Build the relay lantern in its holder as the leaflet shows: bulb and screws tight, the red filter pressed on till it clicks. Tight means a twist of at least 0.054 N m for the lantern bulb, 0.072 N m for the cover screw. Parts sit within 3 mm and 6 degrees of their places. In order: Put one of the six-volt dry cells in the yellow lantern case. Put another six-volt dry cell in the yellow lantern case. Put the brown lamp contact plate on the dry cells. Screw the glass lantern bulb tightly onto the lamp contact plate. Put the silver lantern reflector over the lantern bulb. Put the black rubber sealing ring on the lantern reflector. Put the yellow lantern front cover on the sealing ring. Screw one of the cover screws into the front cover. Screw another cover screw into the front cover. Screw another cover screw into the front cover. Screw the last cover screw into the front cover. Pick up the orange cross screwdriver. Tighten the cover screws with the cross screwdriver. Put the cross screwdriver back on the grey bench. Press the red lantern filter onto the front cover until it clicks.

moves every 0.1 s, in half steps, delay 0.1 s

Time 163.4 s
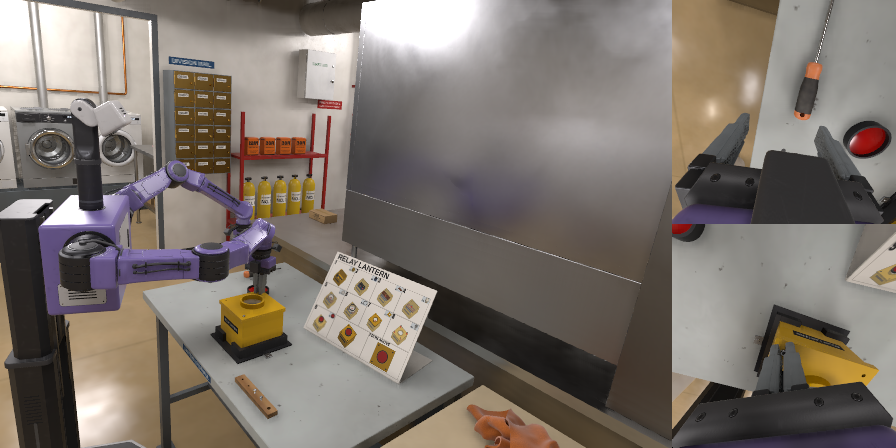C516 R444670601500600500589500455008e424612519 L407684712500600500568500427094e347586673

R500498500500632498500e500476504
R502498500500632498500
R502498500500632500500
R502498500500632500500e496470506
R502498498500632500500
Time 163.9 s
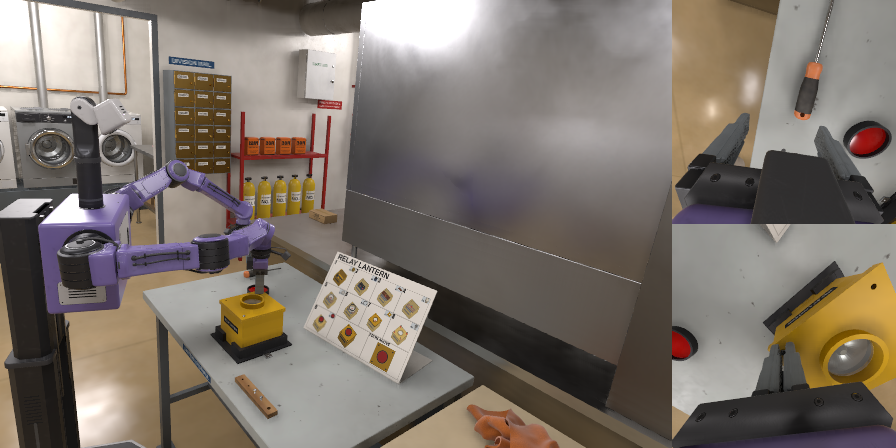C516 R444670601500600500508500400008e424605520 L407684712500600500568500427094e347586673

R502498498498632498500
R502498498498632498500e492468508
R502496498498632498500
R502496498500632500500
R502496498500632500500e490468509
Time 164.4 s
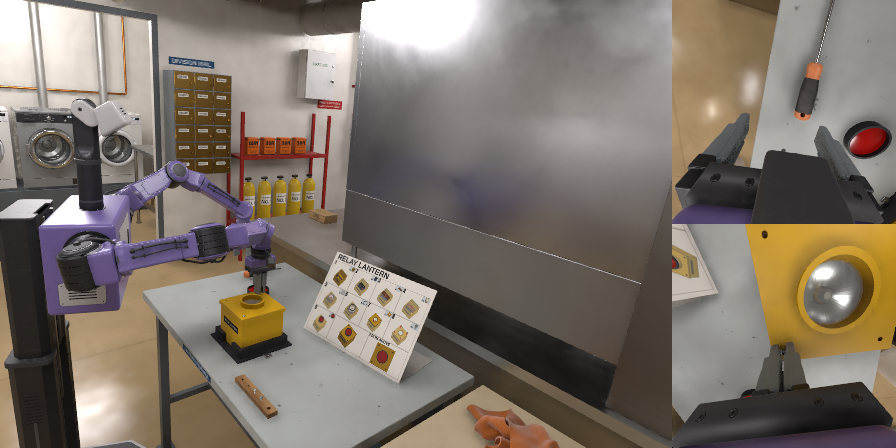C516 R444670601500600500419500441008e423598521 L407684712500600500568500427094e347586673

R500496498500632500500
R500496498498632500500
R500496498498632500500e483468515
R500496498498632498500
R500496498500632498500
